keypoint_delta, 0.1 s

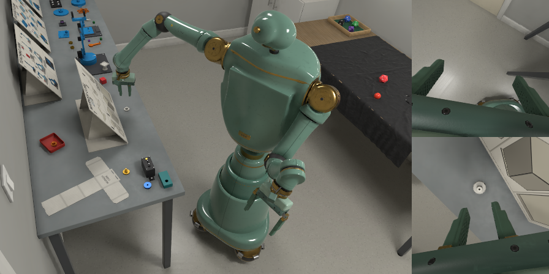R -329 1171 1485, 0 100 3, -100 0 -2, 36. L 274 1017 649, -36 88 -30, -64 0 77, 110. Base. Camera 1280, 6 70 71, 100 -9 0

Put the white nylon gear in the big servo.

R500537500498501496498501496 L500500500 B500500500
